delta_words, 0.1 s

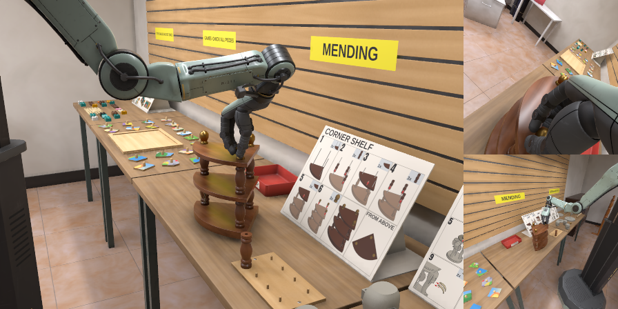R 14 327 1137, 0 100 0, -59 0 81, 13, tips 26 38 148, 31 60 145, 6 79 151, -13 51 67. Base. Camera 576, 0 29 96, 100 0 0

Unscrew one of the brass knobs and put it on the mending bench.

R right 2 away 3 tipaway 0 open 27t492487500i502528504m501510499r500498509
